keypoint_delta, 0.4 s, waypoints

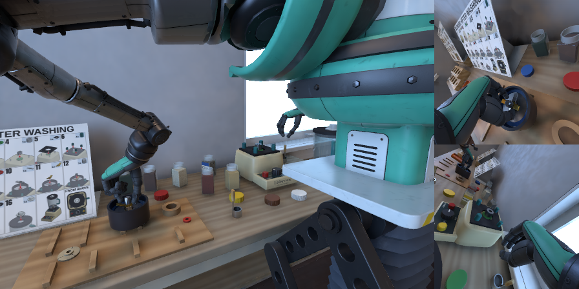R 305 193 942, -26 96 2, -96 -26 6, 10, tips 15 35 124, 21 59 125, 4 60 125, -12 60 122, -27 62 109. L -250 271 520, -1 100 0, 98 1 -20, 14, tips 15 -26 125, 15 -68 125, 6 -43 73, -10 -39 64, -22 -40 59. Base. Camera 343, -1 24 97, 100 3 0

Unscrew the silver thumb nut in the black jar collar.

R500500500504501499496499500t500500500i500500500m500500500r500500500l500500500 L501499500490501489509501510t500500500i500501500m500500502r500500501l501501501 B500500500
